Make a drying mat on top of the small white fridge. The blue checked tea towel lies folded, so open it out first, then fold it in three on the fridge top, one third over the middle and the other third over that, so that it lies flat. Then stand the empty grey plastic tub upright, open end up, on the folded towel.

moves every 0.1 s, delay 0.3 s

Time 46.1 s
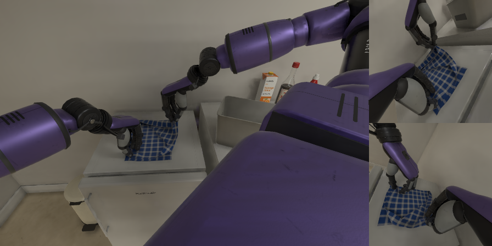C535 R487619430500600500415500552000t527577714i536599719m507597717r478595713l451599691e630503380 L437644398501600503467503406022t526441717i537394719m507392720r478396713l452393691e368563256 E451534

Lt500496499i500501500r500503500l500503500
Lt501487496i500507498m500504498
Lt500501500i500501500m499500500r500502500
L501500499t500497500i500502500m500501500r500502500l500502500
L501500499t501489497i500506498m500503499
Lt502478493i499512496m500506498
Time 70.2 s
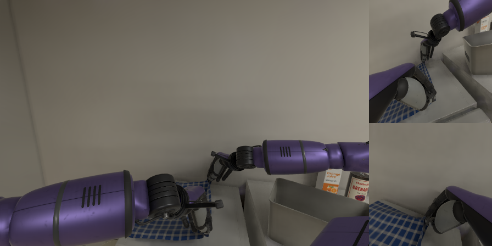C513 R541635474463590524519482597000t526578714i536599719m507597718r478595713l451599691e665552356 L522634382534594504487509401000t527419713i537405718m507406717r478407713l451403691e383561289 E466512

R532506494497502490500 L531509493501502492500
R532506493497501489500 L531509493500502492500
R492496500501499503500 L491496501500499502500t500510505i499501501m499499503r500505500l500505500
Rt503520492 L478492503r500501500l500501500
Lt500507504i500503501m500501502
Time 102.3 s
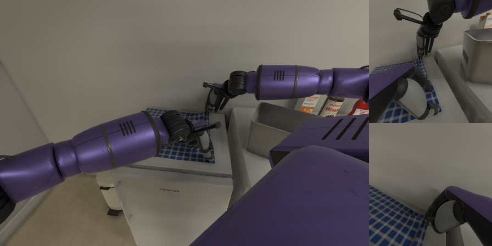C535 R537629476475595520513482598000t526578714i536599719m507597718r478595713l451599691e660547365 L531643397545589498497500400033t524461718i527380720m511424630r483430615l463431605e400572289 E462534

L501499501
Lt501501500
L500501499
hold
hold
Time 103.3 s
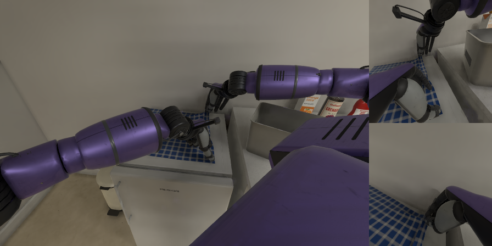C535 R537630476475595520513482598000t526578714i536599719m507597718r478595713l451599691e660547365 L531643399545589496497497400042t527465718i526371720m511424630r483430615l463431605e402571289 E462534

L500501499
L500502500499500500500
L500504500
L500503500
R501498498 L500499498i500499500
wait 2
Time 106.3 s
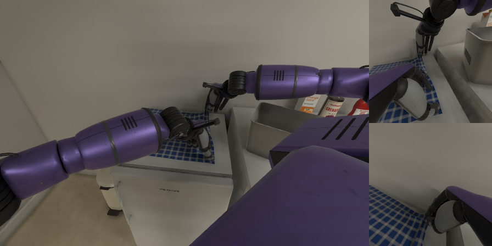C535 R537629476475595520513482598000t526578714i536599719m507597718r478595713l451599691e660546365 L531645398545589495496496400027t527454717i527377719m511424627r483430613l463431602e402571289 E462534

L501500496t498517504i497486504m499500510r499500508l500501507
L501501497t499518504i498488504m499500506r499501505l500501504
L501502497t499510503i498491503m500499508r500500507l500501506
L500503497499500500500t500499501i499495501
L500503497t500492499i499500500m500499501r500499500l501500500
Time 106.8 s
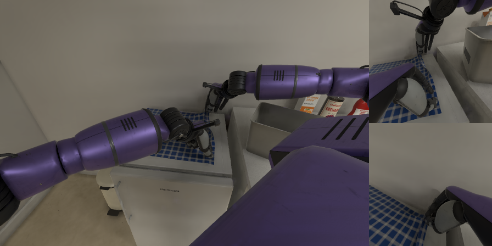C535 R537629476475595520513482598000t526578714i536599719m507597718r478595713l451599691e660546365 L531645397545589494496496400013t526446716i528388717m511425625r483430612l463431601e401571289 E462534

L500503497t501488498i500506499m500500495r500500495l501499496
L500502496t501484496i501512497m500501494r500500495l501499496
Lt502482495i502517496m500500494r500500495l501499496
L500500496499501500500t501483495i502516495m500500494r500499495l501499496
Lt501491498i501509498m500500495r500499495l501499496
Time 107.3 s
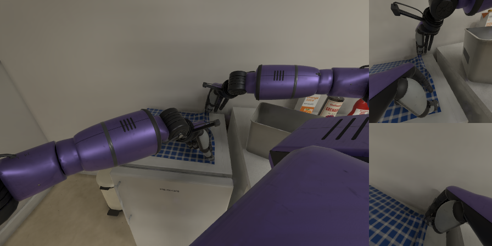C535 R537629476475595520513482598000t526578714i536599719m507597718r478595713l451599691e659546365 L530645396545589494496496400009t527442716i528389718m511424625r483430611l463431601e401572289 E462534

Lt498521506i497485505m499500510r499500508l501503505
Ll501503506
hold
Li498493502r500500502l500500502
Li498494502l500499502
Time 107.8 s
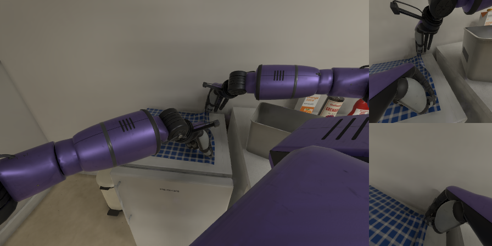C535 R537629476475595520513482598000t526578714i536599719m507597718r478595713l451599691e660546365 L530645395545589493495495400001t527438716i528396717m511425625r483430611l463432600e400572289 E462534

Li498494502
Li498494502
L500502499t500501500i498492501
L500500498500500501500
L500496497t500504500i498488501
L500492496501500502500t500504500i498489501
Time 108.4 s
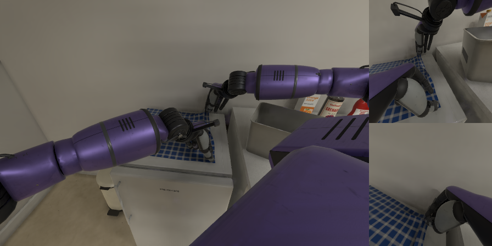C535 R537629476475595520513482598000t526578714i536599719m507597718r478595713l451599691e659546365 L531644395545589493495495400015t526448718i527390719m511424630r483430616l463432604e400571289 E462534

L500488494503501503500t500504500i499494500
L500487492503502504500t500507500i500497499
L500488490503502504500t500505500i501500499
R503499499 L499490488503503505500t500511500i500492500e495499499
R503499498 L499492486503503506500t500505500i500496500e496503499
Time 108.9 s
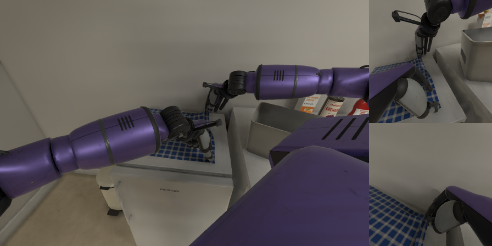C535 R537629476475595520513482598000t526578714i536599719m507597718r478595713l451599691e659546365 L530640393542591497494499400027t526454718i526379720m511424630r483430616l463432604e399567289 E462534

R504499497 L500492484503503507500t500511500i499490500
R505499496500500500500 L500492483503503508500t500503500i500497500
R505499495 L499493481503503508500t500510500i500490500e498492500
R504500496499500499500 L499494481503503508500t500503500i500497500e498500499
R504500496 L498495482503503508500t500510500i500490500
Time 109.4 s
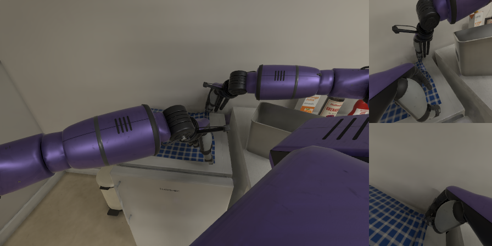C535 R538629475475595520513483598000t526578714i536599719m507597718r478595713l451599691e660548364 L528635387532595503490506401044t526467718i526369720m511424630r483430616l463432604e396562288 E462534

R505499496499500499500 L498497482503503509500t500502500i500499500e499498500
R506499495 L498500482503503509500t500509500i500492500e498508499
R504499495 L499502481503503509500t500503500i500498500e499514499
R503499495499500499500 L498504481504502508500t500510500i500490500e498512499
R504501494 L498508481504502508500t500504500i500496500e498513498
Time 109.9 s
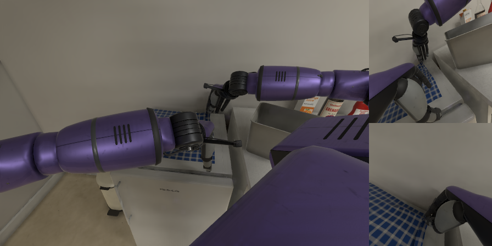C535 R539630473476595519513484598000t526578714i536599719m507597718r478595713l451599691e661548364 L526634379520598510486513402056t526475718i526361720m511424630r483430616l463432604e395560288 E462534

R504501494499500499500 L498510483504502508500t500511500i500489500e498514498
R503501494 L498511486503502507500t500516500i500484500e498518497
R502501494499500499500 L499514490501501505500t500523500i500479500e498524497
R501498495 L500513496t501522500i500479499e498523496
R502498494 L500514498t501516499i500484498
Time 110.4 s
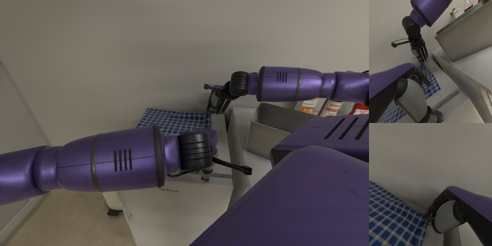C535 R540632471477596517513485598000t526578714i536599719m507597718r478595713l451599691e662550363 L523638370506598520480521404082t526492718i526344720m511424630r483430616l463432604e395568288 E462534

R502498495 L500511499t500510498i500491498
L501509498e495517496
R502499498 L500506499e495520495
L499504499
hold
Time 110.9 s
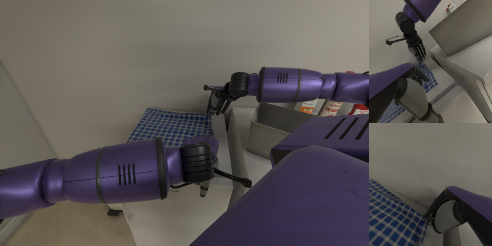C535 R539632469478596517513485598000t526578714i536599719m507597718r478595713l451599691e662551363 L523644369504598520480520404119t526517717i526320718m511424630r483430616l463432604e396574287 E462534

hold
hold
hold
L501499499
R503498498
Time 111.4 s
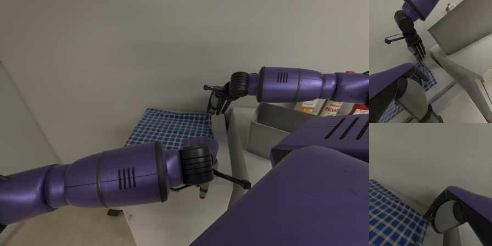C535 R539632469478596517512486598000t526578714i536599719m507597718r478595713l451599691e662551363 L523645369504598520480520404121t526519716i526320718m511424630r483430616l463432604e396578286 E462534

hold
hold
hold
hold
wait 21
L501501499
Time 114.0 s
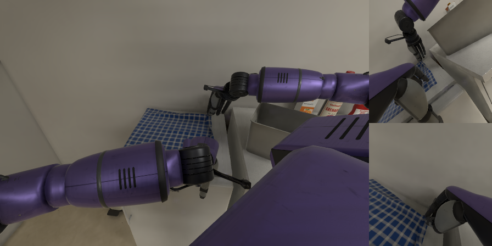C535 R539632469478596517512486598000t526578714i536599719m507597718r478595713l451599691e662551363 L523645369504598520480520404121t526519716i526320718m511424630r483430616l463432604e396578286 E462534

L501503499
L501504499
L500504499501500500500
L500503498
L501503498
L501503499e496513496
L501504499e496520495
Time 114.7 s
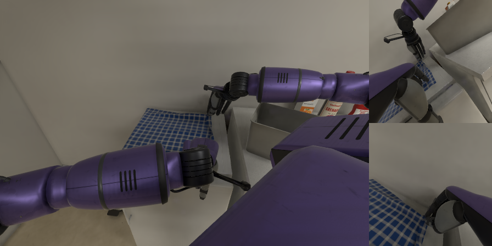C535 R539632469478596517512486598000t526578714i536599719m507597718r478595713l451599691e662551363 L523647369504598520480521404121t526519716i526320718m511424630r483430616l463432604e396579286 E462534

L500505499e496522494
L501504500e496519494
L501503499
L501504498
L500504498
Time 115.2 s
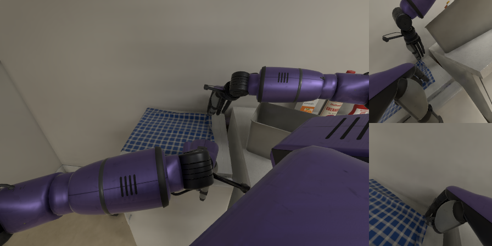C535 R540631469478596517512486598000t526578714i536599719m507597718r478595713l451599691e662551362 L523649369504598520480521404121t526519716i526320718m511424630r483430616l463432604e397586285 E462534

L500504499
L501504499
L500499499
R502499499 L500498499i501499500
hold
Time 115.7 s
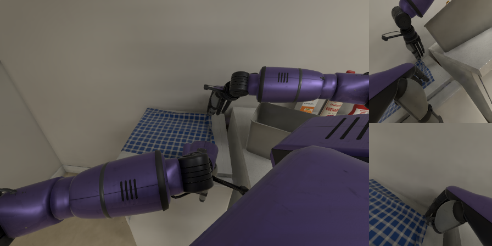C535 R540631469478596517512486598000t526578714i536599719m507597718r478595713l451599691e662551363 L523651369505598521480522405121t526519716i526319718m511424630r483430616l463432604e397588284 E462534

R502498498
hold
hold
hold
hold
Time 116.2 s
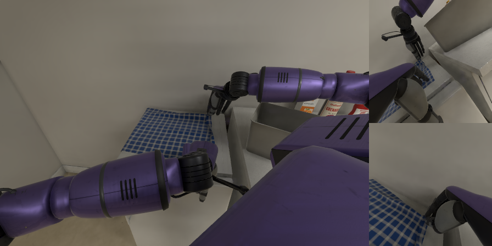C535 R539631469478596517512486598000t526578714i536599719m507597718r478595713l451599691e662551363 L523651369504598520480521404121t526519716i527318717m511424630r483430616l463432604e396587284 E462534

L501500498
L501501497
L500501496
L500501495
L500501494i499502500
L500501493
L500501492
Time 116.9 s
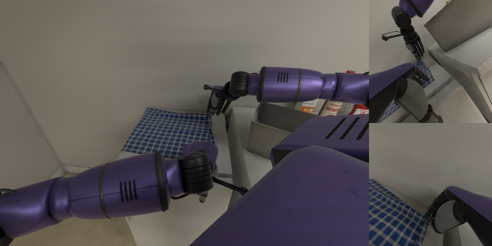C535 R539631469478596517512486598000t526578714i536599719m507597718r478595713l451599691e662551363 L523651368505598521480521404122t526519716i527317717m511424630r483430616l463432604e396588284 E462534

L500501492
L499501493
L499501493i501502501
L500501493
L500501493i501503501
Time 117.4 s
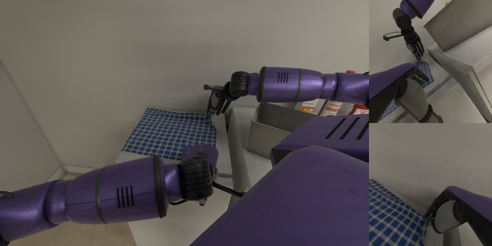C535 R539631469478596517512486598000t526578714i536599719m507597718r478595713l451599691e662551363 L522651364505598521480522405122t526519716i526317717m511424630r483430616l463432604e395588283 E462534

L500501493i501506502
L500501493i501507502
L500502493i500509503
L500502493i500510503
L500502492i500511503
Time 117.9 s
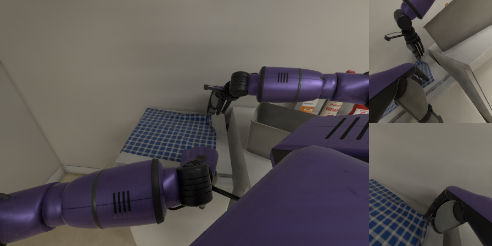C535 R539631469478596517512486598000t526578714i536599719m507597718r478595713l451599691e662551363 L522651361505598522480522405121t526519716i527318717m511424630r483430616l463432604e394589283 E462534

L499502492i501511503
L499503493i501511503
L500503494i501511503
L501502495i501511503
L501502496
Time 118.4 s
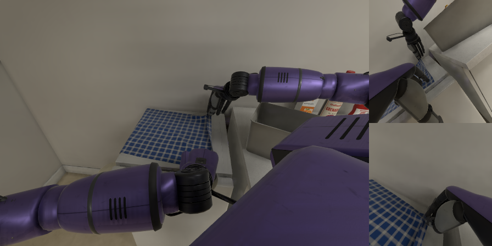C535 R539631469478596517512486598000t526578714i536599719m507597718r478595713l451599691e662551363 L521651358505597523480523405118t526519716i527324719m511424630r483430616l463432604e392589283 E462534

Li501510502
hold
hold
hold
Li501509502
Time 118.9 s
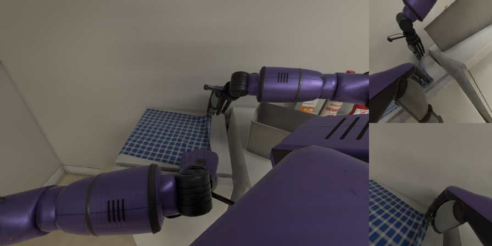C535 R539631469478596517512486598000t526578714i536599719m507597718r478595713l451599691e662551363 L521650357505597523480523405117t526519716i527327720m511424630r483430616l463432604e392589283 E462534

hold
Li501510502
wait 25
Li500509502
hold
hold
hold
Li501509502
hold
hold
hold
L500498499499500501500
L500496499497500501500
L501492500496501501500
L502487502496501501500t500497501i500506501
L502484504496501501500t500498501i500499500
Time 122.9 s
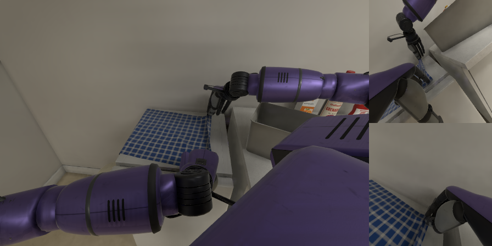C535 R539631469478596517512486598000t526578714i536599719m507597718r478595713l451599691e662551363 L521650357505597523480523405114t526519716i527333721m511424630r483430616l463432604e392588283 E462534

L501483507496502501500t500491502i499493499
L500485513497504501500t500493502i499495499m500500499r500500499
L500486518497505501500t500496500i499496498m501500500r500499500
L500488521497506500500t500491499i500504498r500500501e495494500
L500488523497507500500t500491499i500507499m500500501
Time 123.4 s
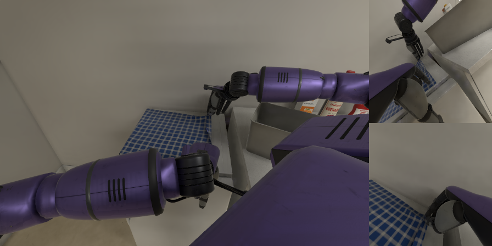C535 R539631469478596517512486598000t526578714i536599719m507597718r478595713l451599691e662551363 L521643360503599515477516404108t526512718i527332721m511424630r483430616l463432604e394580285 E462534

L499491523498506500500t500489500i500510500
L500493523498506499500t500488500i500507500
L501497522498506499500t500488500i500510500
L501499523499505500500t500489500i500511500r500500499
L502499522499505500500t500496500i500501500
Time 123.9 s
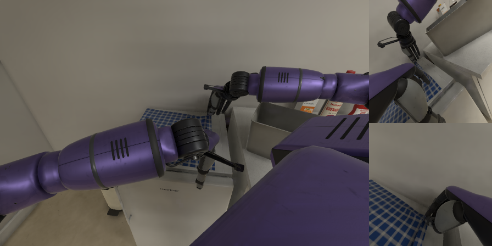C535 R539631469478596517513485598000t526578714i536599719m507597718r478595713l451599691e662551362 L521638371502600507465507407089t527498718i526341720m511424630r483430616l463431604e396573287 E462534

L502499521499506500500t500493500i500506500m500500497r500499497l500500498e507496502
L501500520499505500500t500499500i500503500m500500499r499500500l500500501
L501501518500504500500t500491500i500511500m500500501r500500501l500500501
L501502513501503500500t500494500i500505500m500499500r500500501l501500500e504501501
L501501508t500484499i501514499m500500495r500499495l501499496e500497501
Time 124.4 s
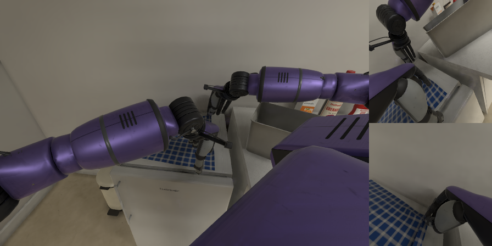C535 R539631469478596517513485598000t526578714i536599719m507597718r478595713l451599691e662551363 L522638382499600498453498412069t527484718i526352720m511424629r483429614l463431603e404568290 E462534

L501500504502500499500t500497500i500502500m500500501r499500500l501500500
Lt500492499i500509499m500501500r500500499l501500500
Lt499504500i499496500m500500503r500500503l500501502
hold
Lt500505501l500500501
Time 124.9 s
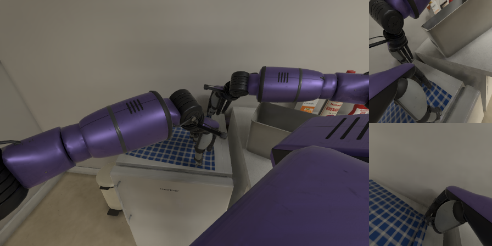C535 R539631469478596517512486598000t526578714i536599719m507597718r478595713l451599691e662551363 L523638388499600496449496414052t527472717i527364719m511424628r482430614l463431603e407565291 E462534

hold
L501501499501501500500
L501503500501504500500
L501504500501506500500
L501504500501507500500
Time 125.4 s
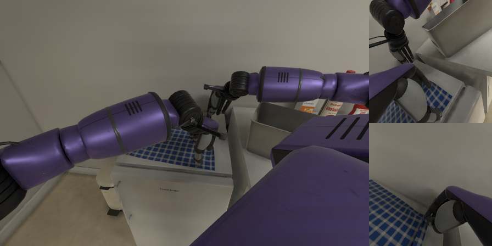C535 R539631469478596517512486598000t526578714i536599719m507597718r478595713l451599691e662551362 L523639388499600498449498414057t526476718i526361719m511424630r483429616l462432604e406566291 E462534

L501504500501507499500
L501504501501506499500
L501503500501505499500
hold
L501499499
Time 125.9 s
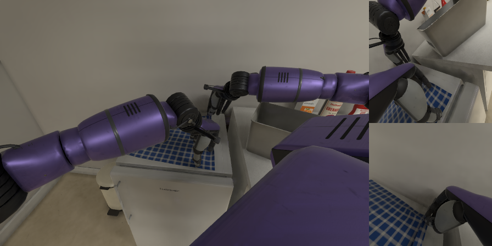C535 R539631469478596517512486598000t526578714i536599719m507597718r478595713l451599691e662551362 L523641389499600499439499421057t526476718i526361719m511424630r483429616l462432604e405568290 E462534

hold
hold
hold
hold
L500501498
L500502498
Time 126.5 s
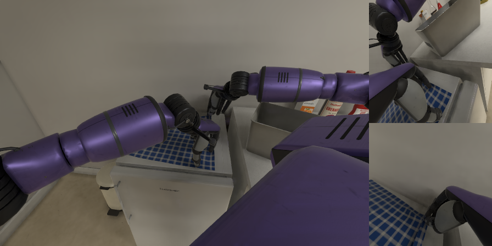C535 R539631469478596517512486598000t526578714i536599719m507597718r478595713l451599691e662551362 L523642389500600500437500423057t526476718i526361719m511424630r483429616l462432604e405569290 E462534

L500503499
L501503499
L501504499
L500503498
L500503499
L500499499
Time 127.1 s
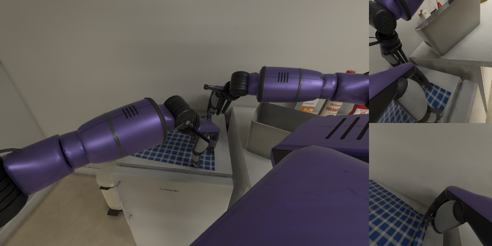C535 R539631469478596517512486598000t526578714i536599719m507597718r478595713l451599691e662551362 L523644389500600500437500423057t526476718i526361719m511424630r483429616l462432604e405570290 E462534

hold
R502499499
hold
hold
hold
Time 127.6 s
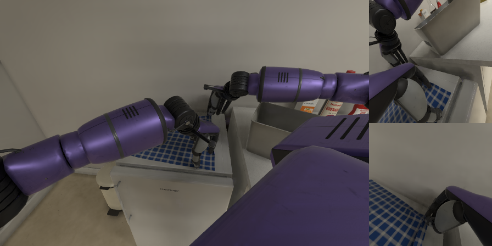C535 R539631469478596517512486598000t526578714i536599719m507597718r478595713l451599691e662551362 L523644389500600500437500423057t526476718i526361719m511424630r483429616l462432604e405570290 E462534

Lt500499499
R502498498 L501500499
L501501499
L501502498
hold
L500502499t500501501
L500503499i501499500
